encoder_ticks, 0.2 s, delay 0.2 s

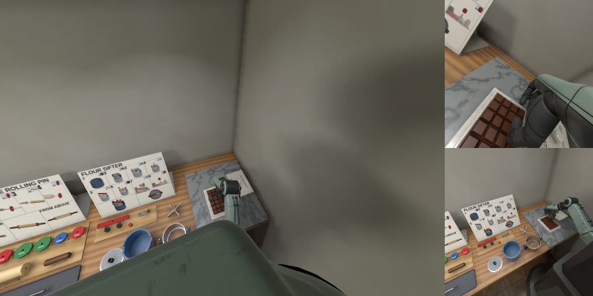R joints -68 1 105 12 -71 -18, 203 476 67, -2 -1 -100, 6 100 -1, 19, tips 22 29 129, 23 83 131, 8 52 86, -13 48 76. Torso joints 796. Base. Head 67 47. Camera 60 73 916, 26 62 -74, 92 -38 0
1270,2054,3238,2189,1243,1840,19,22,29,129,23,83,131,8,52,86,-13,48,76,796,0,0,2048,2814,2588

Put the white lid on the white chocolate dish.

1270,2057,3250,2189,1227,1844,19,22,30,128,23,83,132,8,52,89,-13,48,79,796,0,0,2048,2813,2588
